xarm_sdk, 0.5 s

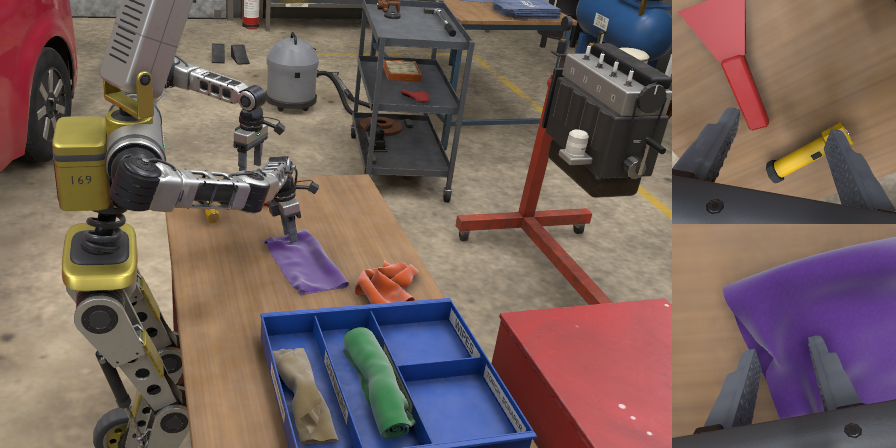R 457 159 21, 18 -2 -98, 17 -98 5, 40. L 365 332 153, 0 0 -100, -64 -77 0, 70. Base. Camera 67 -1705 1130, 24 84 -49, 97 -23 7
right.set_servo_cartesian([457.2, 158.9, 21.3, 177.0, -10.0, 10.2])
right.set_gripper_position(308)
left.set_servo_cartesian([365.0, 332.2, 153.3, 180.0, 0.2, -39.7])
left.set_gripper_position(537)
base.move(0.0, 0.0, 0.0)

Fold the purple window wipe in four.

right.set_servo_cartesian([458.5, 157.9, 19.6, 177.1, -10.0, 10.2])
right.set_gripper_position(277)
left.set_servo_cartesian([364.8, 332.2, 153.3, 180.0, 0.2, -39.7])
base.move(-0.2, 0.0, 0.0)
